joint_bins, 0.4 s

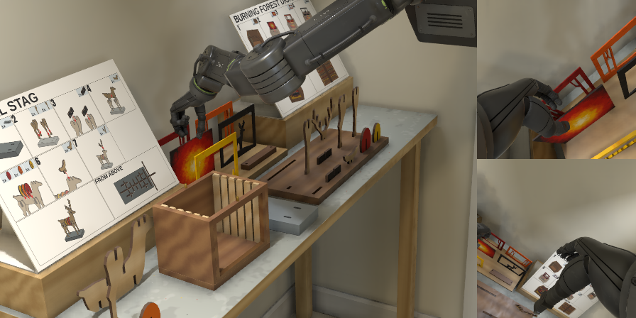R joints 126 27 -100 112 -95 81 -94, 474 -26 519, 0 0 -100, 100 0 0, 81, tips 13 -10 103, 18 89 104, 3 89 105, -11 90 102, -24 88 86. L joints 47 43 -65 86 32 -56 52, 598 234 152, 0 0 -100, -100 -5 0, 29, tips 13 -18 105, 20 -60 105, 5 -60 105, -8 -34 56, -18 -33 50. Torso joints 880. Base. Camera -469 1533 763, 54 -75 -38, -82 -57 -5

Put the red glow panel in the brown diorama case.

128 128 128 128 128 128 128 255 128 128 128 128 128 128 128 128 128 128 128 128 128 128 128 125 124 127 121 123 133 129 92 128 128 128 128 128 128 128 128 128 128 128 128 128 128 128 128 128 128 128
